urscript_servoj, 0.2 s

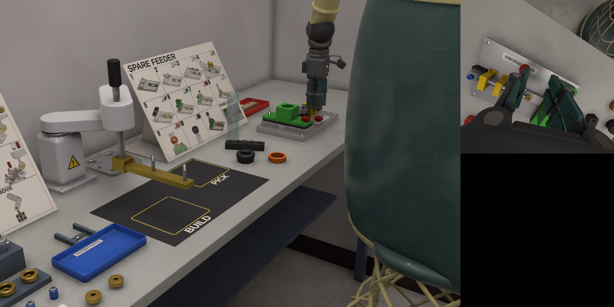R joints 146 22 -31 119 3 -22 -50, 521 -569 947, 0 0 -100, -17 99 0, 38. Torso joints 684. Base. Camera -132 960 1449, 50 -78 -38, -84 -54 0
servoj([2.5541, 0.3786, -0.5452, 2.0764, 0.0583, -0.3821, -0.8743])
rq_move(170)
set_torso([0.684])
set_base([0.000, 0.000, 0.0000])

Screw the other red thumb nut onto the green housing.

servoj([2.5726, 0.4610, -0.5168, 2.0558, -0.1709, -0.3789, -1.1606])
